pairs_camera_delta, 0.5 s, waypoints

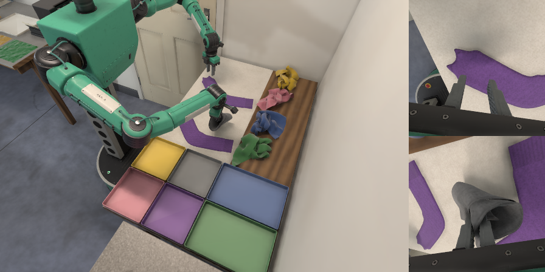R 77 -110 1223, 13 32 94, -37 90 -25, 9. L 39 -398 1489, 0 62 79, 62 62 -48, 36. Base. Camera 1013, 0 -61 -79

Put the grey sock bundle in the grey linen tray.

R: position x=-70 y=+137 z=-126 rotation rx=+4.7 ry=+1.8 rz=-1.2 grip=-5 | L: position x=+0 y=+0 z=+0 | base forward=+0 left=+0 turn_left=+0.0
